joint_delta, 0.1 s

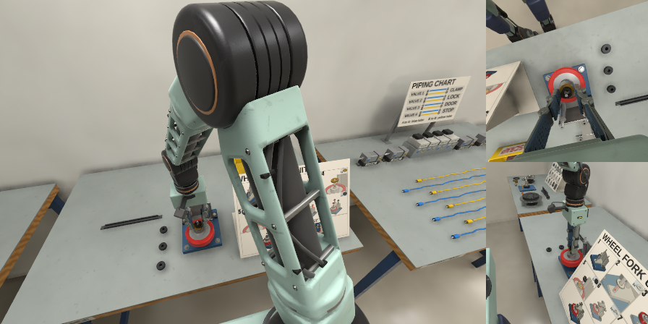R joints -25 24 1 120 0 37 26, 400 180 121, 0 0 -100, 0 100 0, 32. Torso joints 451. Base. Camera 2 116 715, 73 -17 -66, -23 -97 0

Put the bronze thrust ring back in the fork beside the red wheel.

R500515500504500480501489 B500500500
